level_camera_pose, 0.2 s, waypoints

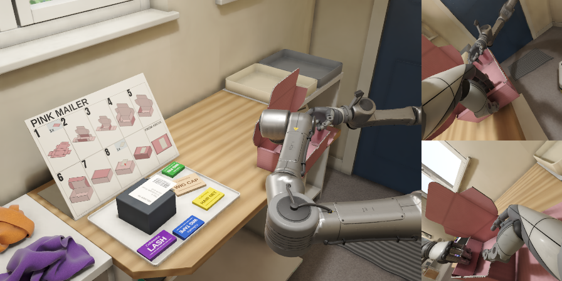R 347 712 1266, -59 7 -80, -80 8 60, 32, tips 13 17 134, 16 84 135, 7 47 80, -11 43 72. L 237 742 1080, -3 99 11, -54 7 -84, 23, tips 16 -33 133, 25 -72 135, 7 -71 135, -11 -70 132. Base. Camera 1591, 0 52 85, 100 0 0
R587678566441507420420508560032t500500500i500500500m500500500r500500500 L559685520497599511446507416023t500500500i500500500m500500500r500500500 B500500500

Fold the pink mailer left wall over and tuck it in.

R587678566441507420420508560033t500499500m500500499 L559686520496599510446506416017t499494499i500503499m500501500r500501500
